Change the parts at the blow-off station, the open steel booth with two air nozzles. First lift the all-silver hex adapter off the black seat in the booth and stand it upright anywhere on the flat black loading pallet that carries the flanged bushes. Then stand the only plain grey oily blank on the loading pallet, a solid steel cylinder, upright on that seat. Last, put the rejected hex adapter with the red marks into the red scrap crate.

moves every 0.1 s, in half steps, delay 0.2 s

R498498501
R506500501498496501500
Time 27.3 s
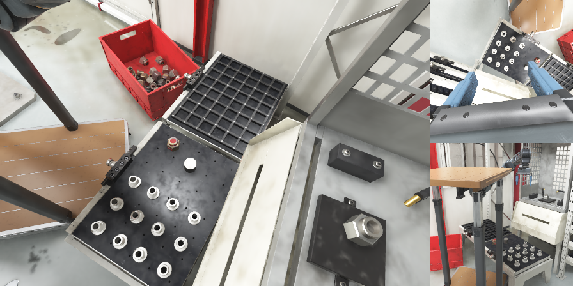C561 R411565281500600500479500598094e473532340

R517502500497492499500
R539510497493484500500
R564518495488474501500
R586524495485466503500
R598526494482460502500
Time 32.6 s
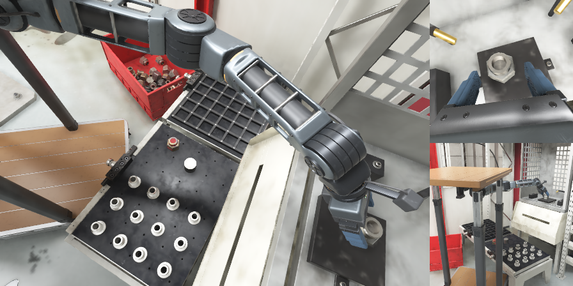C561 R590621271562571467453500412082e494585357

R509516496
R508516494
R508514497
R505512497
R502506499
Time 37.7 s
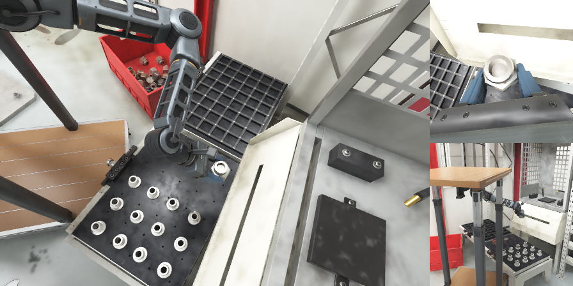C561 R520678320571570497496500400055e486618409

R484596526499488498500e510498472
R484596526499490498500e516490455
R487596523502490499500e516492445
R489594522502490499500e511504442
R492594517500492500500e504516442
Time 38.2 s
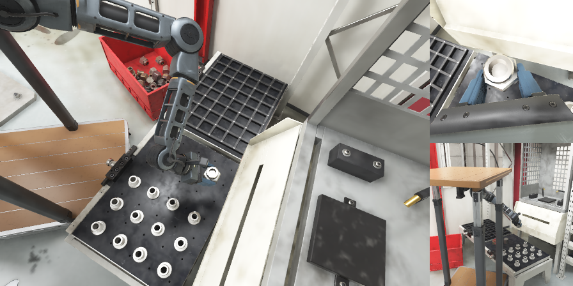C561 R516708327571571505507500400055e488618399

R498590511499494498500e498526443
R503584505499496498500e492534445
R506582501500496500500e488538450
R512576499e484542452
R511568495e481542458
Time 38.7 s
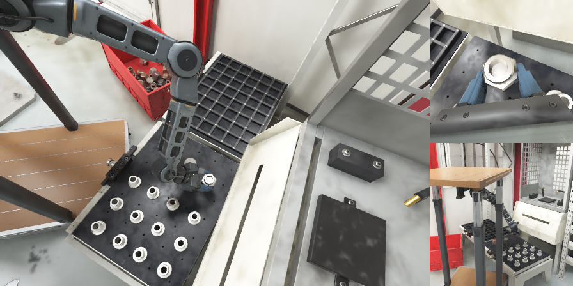C561 R517734330570571509513500401055e487626384

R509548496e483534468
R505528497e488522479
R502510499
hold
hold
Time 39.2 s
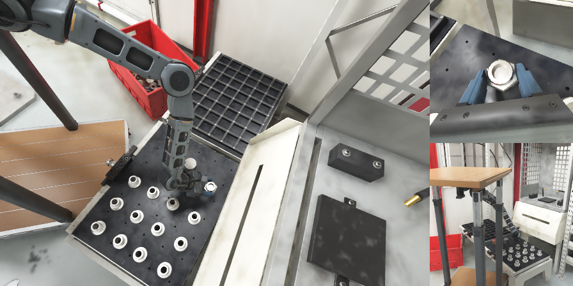C561 R520747329570571509513500401055e483633377

hold
R497500499
R497504499
R500506500
R500506500
R500506500e498506489
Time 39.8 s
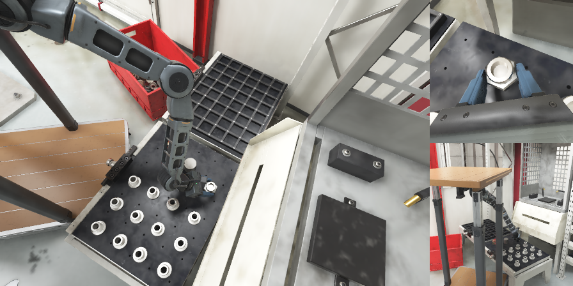C561 R519749329570571509513500401055e482634377

R499508498e497506485
R499508498
R500508500
R500508500
R498492501
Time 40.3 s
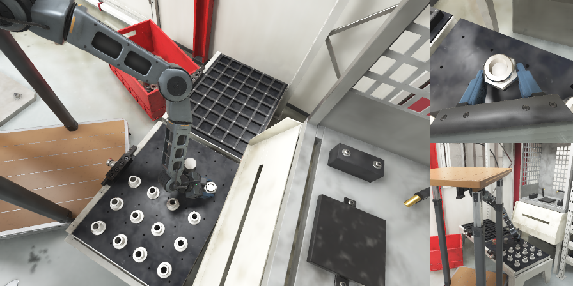C561 R519751329570571509513500401055e481636375

hold
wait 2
R500494500
hold
R500496500502500499516
hold
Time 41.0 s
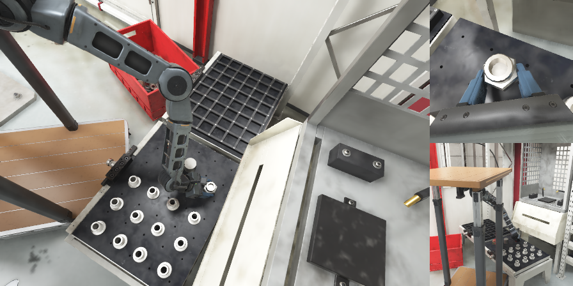C561 R519751329570571509513500401055e481636375

R500496500
hold
hold
hold
R497494499500500500523
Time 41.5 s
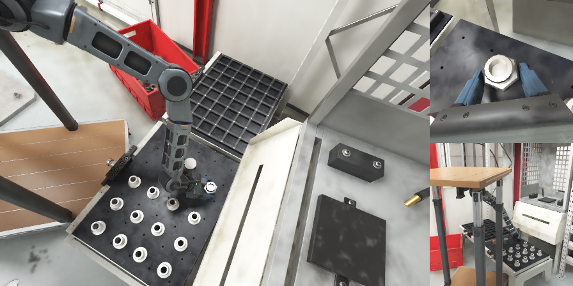C561 R519751329570571509513500401071e481636375

R493484500
R486466500
R476442500500498500500
R461426507500494500500e525456522
R444434531498482501500e518466529
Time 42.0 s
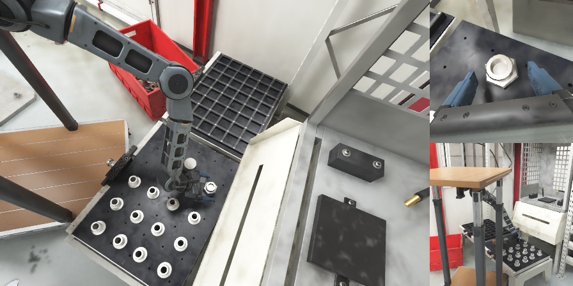C561 R516744329570571510513500401094e484631378

R434452555499472503500
R431474566499466503500
R433490572499462503500
R439498571499464503500e483522543
R449498559499470503500e486516536
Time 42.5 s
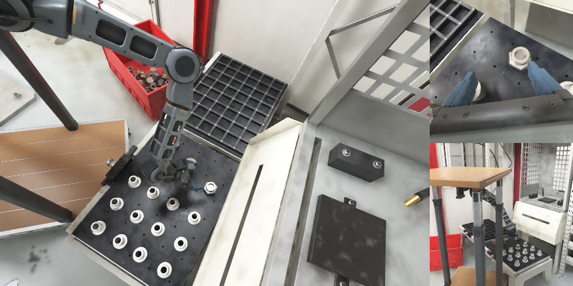C561 R502734341565572523534499406094e485629389

R461500542499478503500
R478498525501486502500
R489498512
hold
hold
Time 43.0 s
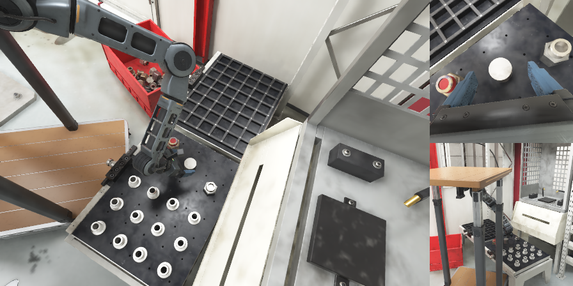C561 R492734353557574536553500415094e482632396

hold
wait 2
R502498499
hold
hold
R501508502
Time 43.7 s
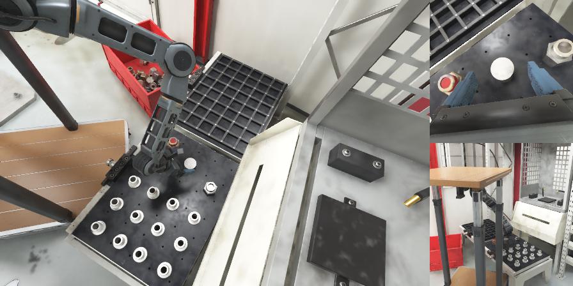C561 R492734353557574536553500415094e482632396

R503520505500500500489
R507532507
R509536506
R509530506
R507522507
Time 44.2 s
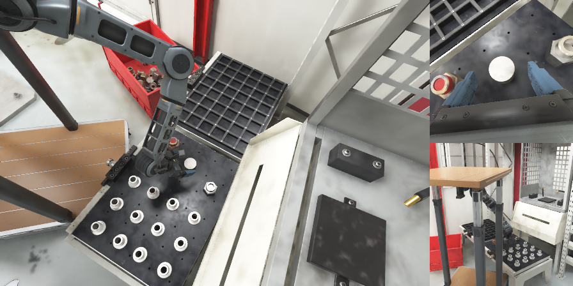C561 R493741354557574536553501415085e480635395

R507520507
R509520506
R509520506
R509520506
R508518504
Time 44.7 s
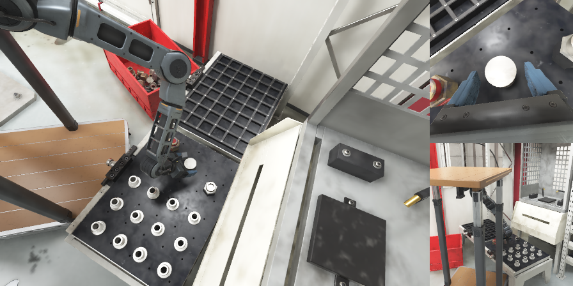C561 R496747355557574536553500415083e478638394

R506512505
R502506503
hold
hold
hold
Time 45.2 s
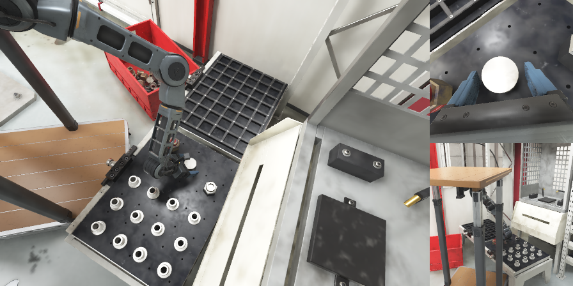C561 R497751356557574536553500415083e477640394

R500496500499500498460
R500496500499500498460
R500498500500500500460
R500498500500500500460
R499496498500500500460
R499496498500500500460
R499496498500500500490
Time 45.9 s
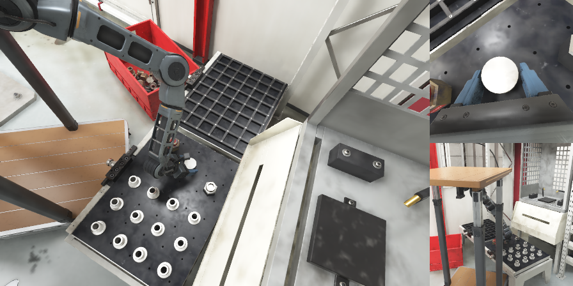C561 R497751356557574536553500415059e477640394

R499496498500500500490
R499490498500500500490
R497482499e511486498
R496464498e514478503
R491446494e516474509
R486442490
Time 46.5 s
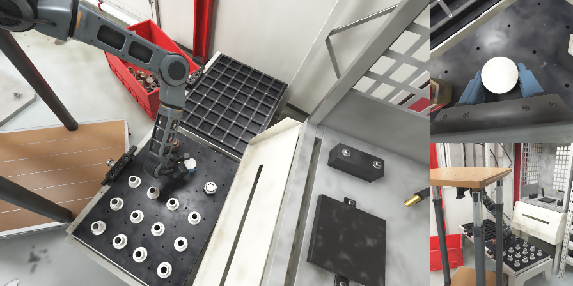C561 R497750356557574535553500415059e479638394

R487454492
R491472494
R495486496
hold
R499492498
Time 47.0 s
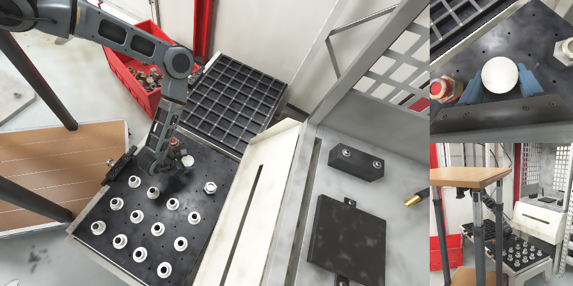C561 R494740355557574536553500415058e481634396

R500492500
hold
R500494500
R504504502
R508514504
R509522506
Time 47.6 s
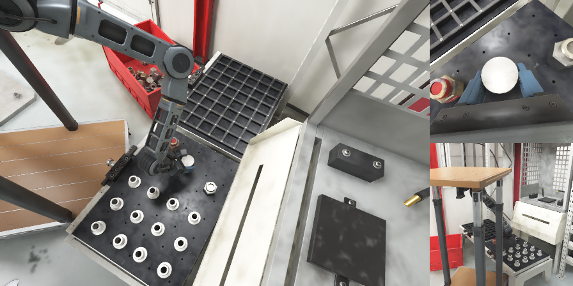C561 R495741355557574536553500415058e481634396

R509526506
R503522505
R501514502
R500512500
R501514502502500499514
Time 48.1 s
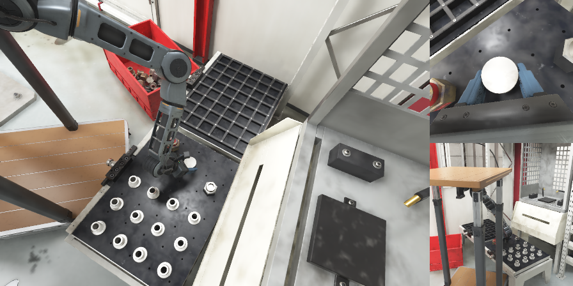C561 R497748356557574536553500415058e478638395

R498506501500500500513
hold
hold
hold
hold
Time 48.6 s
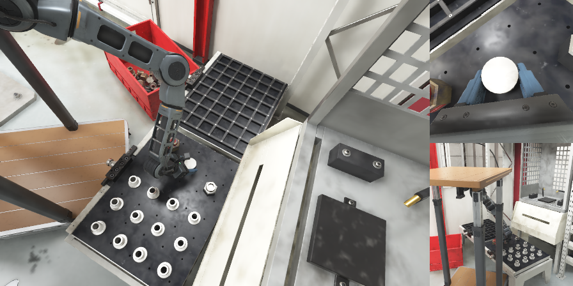C561 R497751356557574536553500415068e478640394

hold
R497494499
R496488498
hold
hold
hold
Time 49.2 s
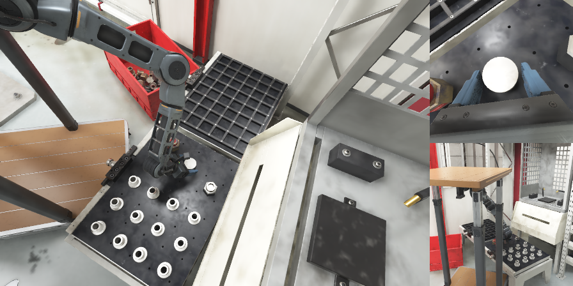C561 R497749356557574536553500415071e478639394

R499496498502500499460
R499496498502500499460
R498498501500500500460
hold
R500496500500500500460
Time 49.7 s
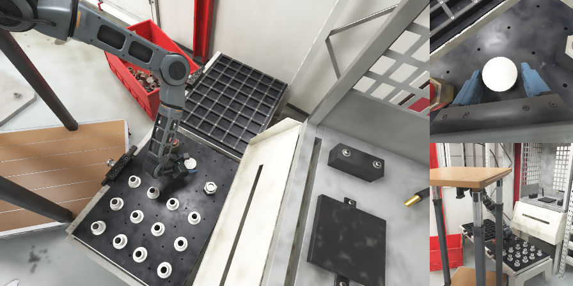C561 R497750356557574536553500415062e478640394

R499496498500500500490
R499496498500500500490
R499496498500500500490
R499490498
R499480498
R498462497e515476504
R491446494
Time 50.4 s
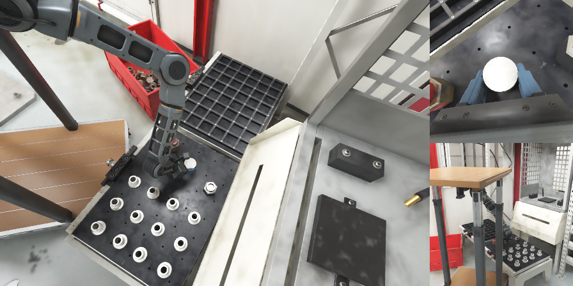C561 R497749356557574536553500415055e478639395

R484444491
R486454490
R491472494
R496486498
hold
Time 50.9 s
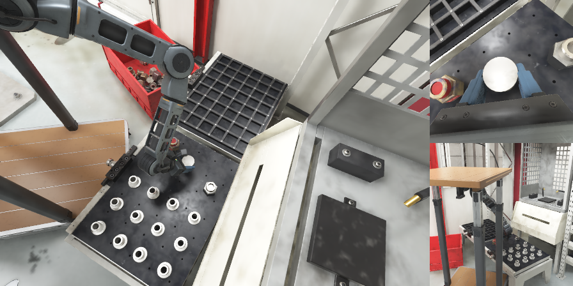C561 R494738354557574536553500415055e481633396

hold
R499480498
R499464496
R504438492501504497500
R510418486502508499500e526446506
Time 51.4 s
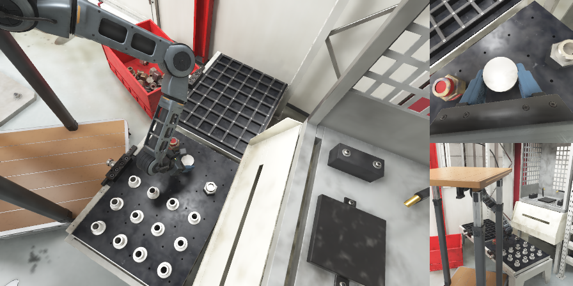C561 R494735354557574536553500415055e482632397

R522404473502510499500e532434500
R532398461500514500500e531428496
R536400456500516500500e529426492
R537398455501518497500e526424492
R536400454501518497500e523426487
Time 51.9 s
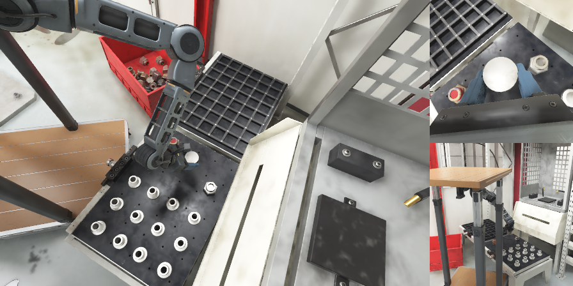C561 R501710345561574529542500409055e490614397

R538398452501518497500e520422491
R538400452500518500500e515424494
R537400455500518500500e512422497
R537398455501518497500e510418493
R536400454501518497500
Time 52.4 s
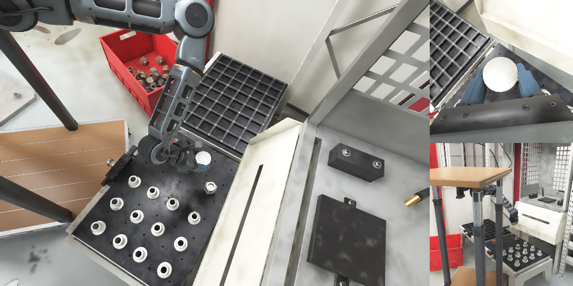C561 R512684333565574518526500404055e494594395

R536400454500518500500
R536398454500520500500e498422501
R536398456499518498500e496422501
R536400454499518498500e493428497
R540402453501518497500e492434496
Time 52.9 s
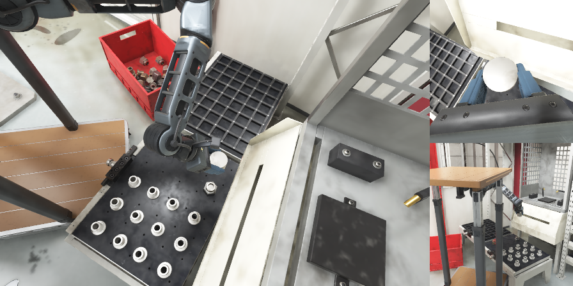C561 R521662322566574507511500401055e495574395

R544406451501520497500e490440492
R549410447499520498500e490446492
R552412445499520498500e490454490
R556420444500520500500e493462483
R561424441500520500500e495472479
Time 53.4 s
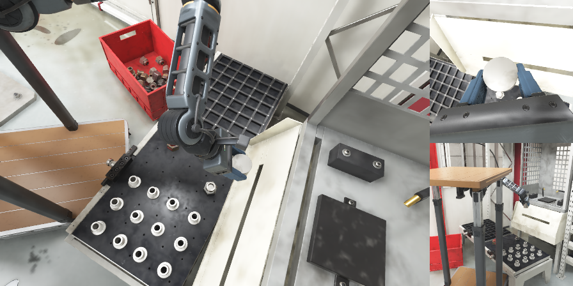C561 R534639308567574495493501400055e492558393

R566430440499520498500e497482475
R569438438499522498500e500490468
R574446438499522498500e503500462
R576454438501520497500e506512455
R580460436499520498500e507522447
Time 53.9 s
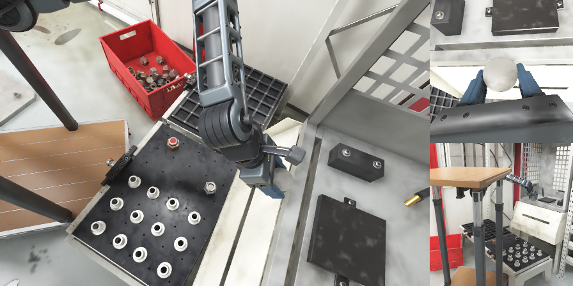C561 R553623291564575483473501404055e492554385

R580466436499520498500e507528439
R582474439498520497500e507536432
R584482438498518497500e503546420
R578492444499516498500e498552412
R568502451499514498500e493556405
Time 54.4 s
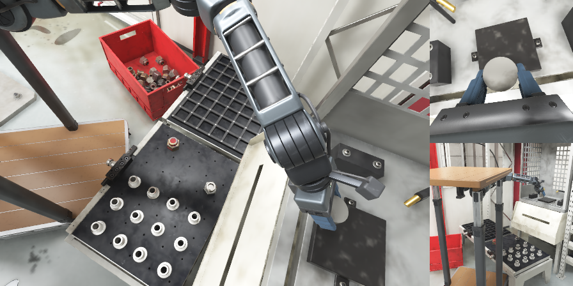C561 R576617273560574471456501410055e493564366

R552516467499510498500e487548421
R532526480
R520528491501502497500
R509522496
R504516502
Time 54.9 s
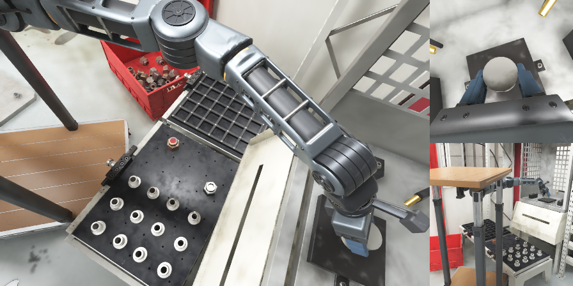C561 R589624264558574466449501414055e490576347

R498508501
hold
hold
hold
hold
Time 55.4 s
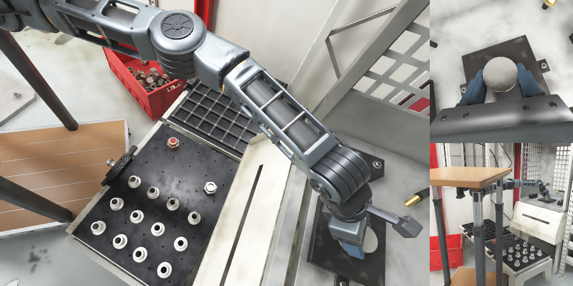C561 R590627264558574466449501414055e490578346

hold
R497498502
R497502502
R497492502
hold
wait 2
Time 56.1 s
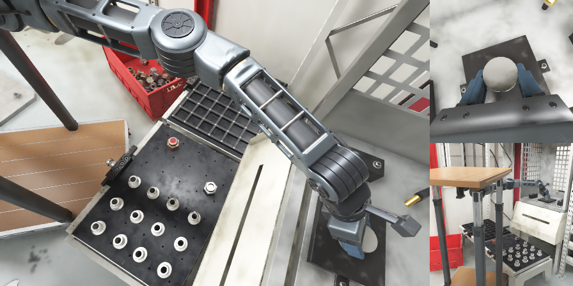C561 R590627264558574466449501414055e490578346

hold
hold
R498496501500500500516
hold
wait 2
R498496501
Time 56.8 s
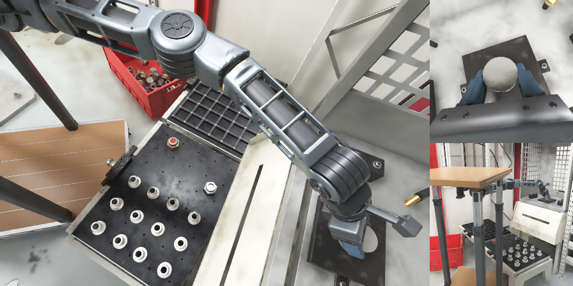C561 R590627264558574466449501414058e490578346

hold
hold
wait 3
R497494502
hold
R497494502
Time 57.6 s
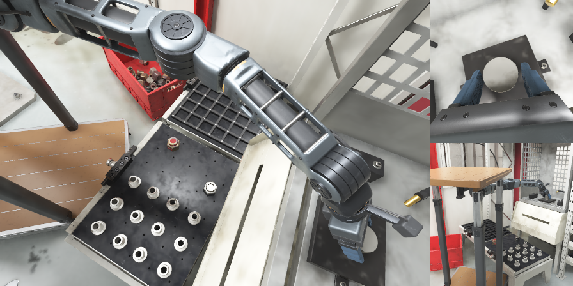C561 R590627264558574466449501414071e490578346

hold
hold
hold
hold
Re501518502
R498498501e501530504
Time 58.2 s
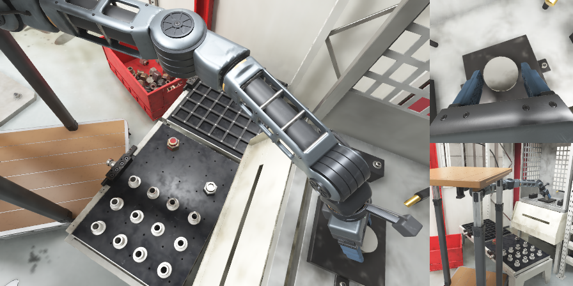C561 R589627264558574466449501414071e490578346

R498500504
Re499522498
Re498530497
R498496501e498540497
Re498532494
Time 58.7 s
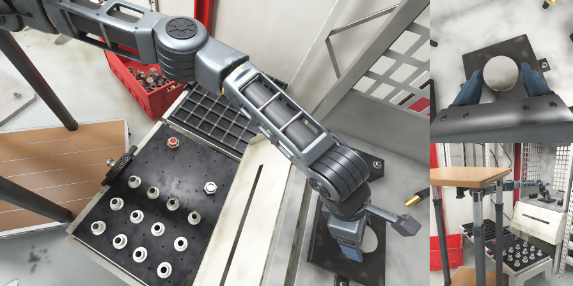C561 R589626264558574466448501414071e491584347

R494492502500500500523
R486488507
R474474518e515512550
R454458532e523508579
R437454546501498502500
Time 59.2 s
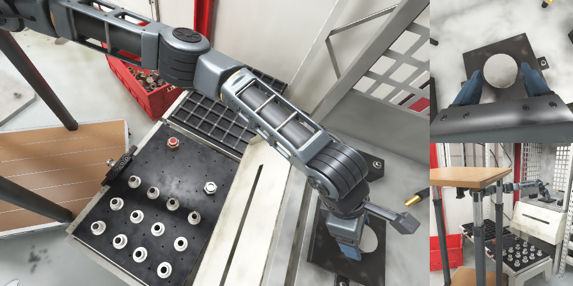C561 R585623267558574466449501414077e492589352

R425470561501496504500
R420490574502496506500
R422510580503496508500
R423526582502494511500
R426538582503492512500
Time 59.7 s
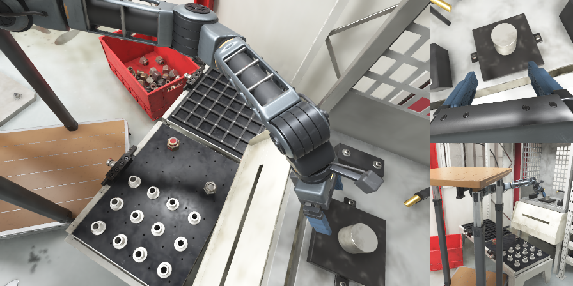C561 R568619283557576469452500412094e496592380

R426546580503492512500
R430552575504494509500
R430558575505494511500
R432562571505494511500
R434566570503492512500
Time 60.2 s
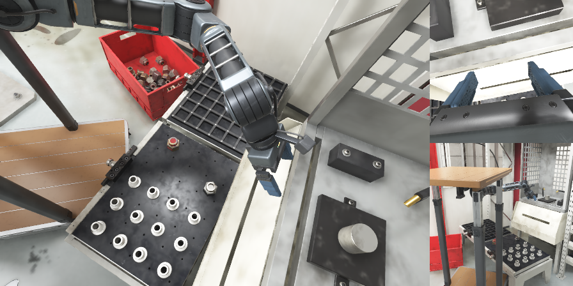C561 R549632304552581474458498409094e492601403

R434570567502492511500
R436574566504494509500
R438576562504494509500
R438578562505492511500
R440580561504492509500
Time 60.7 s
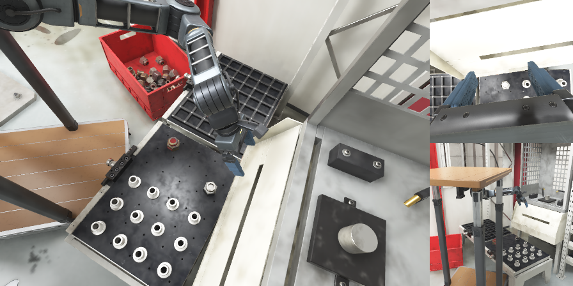C561 R530653323546587480465497407094e483614420

R441580560502494511500
R442578557502494511500
R442578557504494509500
R443578558504494509500
R443578558504492509500
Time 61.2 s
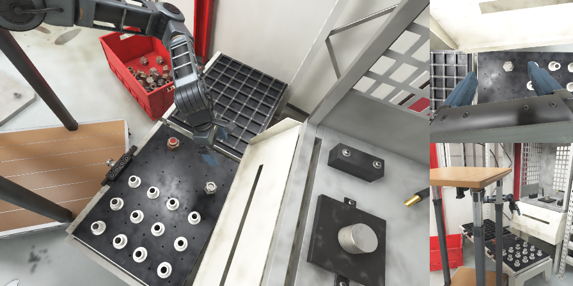C561 R516673338540590484470497405094e469628433

R442576557503492508500
R441578560503494508500
R443578558504494509500
R442576557504494509500
R442576557503492508500
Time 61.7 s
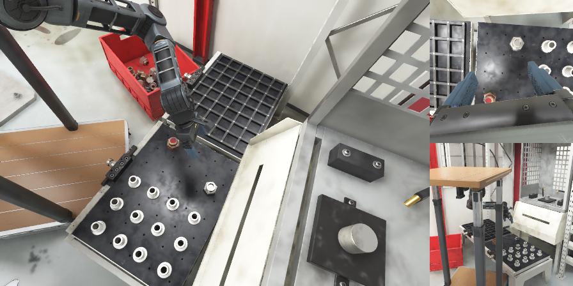C561 R501695354534594489476497403094e451637445

R443576558503492508500
R441578560504494509500
R440578558504494509500
R442576557504494509500e418528518
R442576557501494509500e413532511
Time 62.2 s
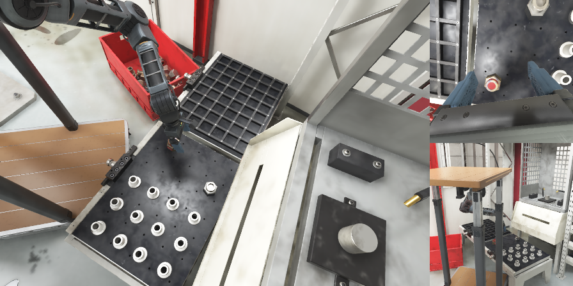C561 R486717370527596494483498402094e433642453

R446570552503494508500e433518512
R456558545503494508500e437518504
R470538530e443522495
R481520518501498502500
R490508507501498502500
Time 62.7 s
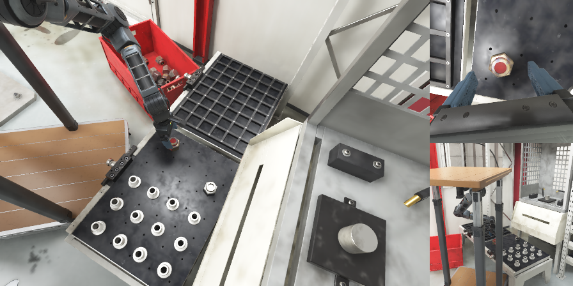C561 R474734382521598496488499401094e413648455

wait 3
R500496500
hold
R502498499
hold
R501496497
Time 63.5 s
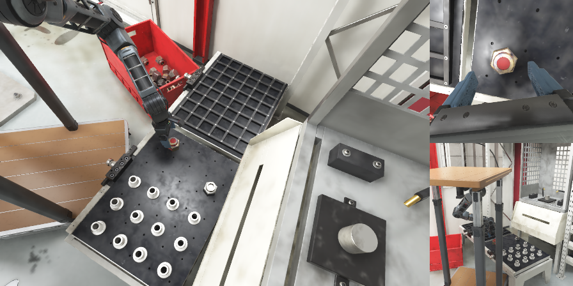C561 R473736383520598497488499401094e412649455

hold
hold
R502506499500500500477
R504516495
R507526493
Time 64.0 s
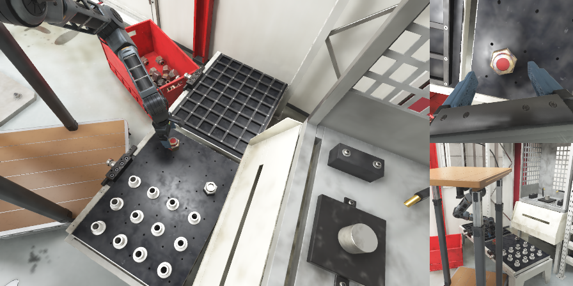C561 R473736383520598497488499401094e412649454

R507530493
R507526493
R505518494
R503508498
hold
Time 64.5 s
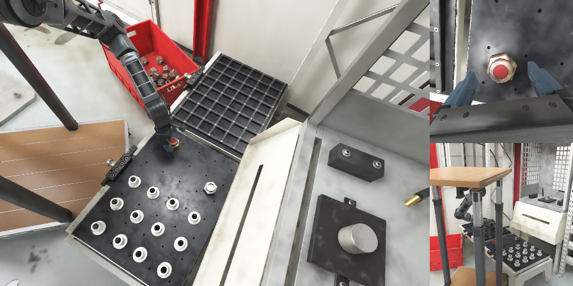C561 R475744381520598497488499401094e414652451

hold
hold
hold
hold
R499498498502500499460
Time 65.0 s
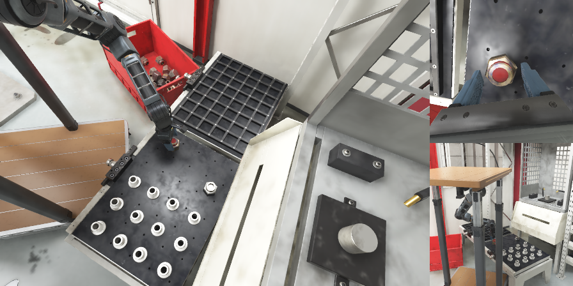C561 R475744381520598497488499401071e414653451

R499498498502500499460
R499496498500500500460
R500496500
R500498500500500500460
R500498500500500500460
R500496500500500500460
